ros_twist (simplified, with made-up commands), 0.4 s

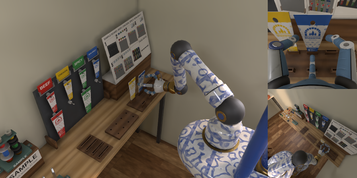R 587 -265 103, 95 -4 -30, -18 -86 -47, 83, tips 0 -50 147, 43 25 147, -43 25 147. Base. Camera 38 791 1088, 39 -65 -65, -86 -51 0

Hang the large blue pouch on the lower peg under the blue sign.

twist: {linear: {x: 0.023, y: -0.001, z: -0.003}, angular: {x: 0.00, y: 0.00, z: 0.00}}
gripper: {position: 0.084}
thumb: {thumb_x: 0.000, thumb_y: 0.000, thumb_z: 0.000}
index: {index_x: 0.000, index_y: 0.000, index_z: 0.000}
middle: {middle_x: 0.000, middle_y: 0.000, middle_z: 0.000}
cmd_vel: {linear: {x: 0.000, y: 0.000}, angular: {z: 0.000}}
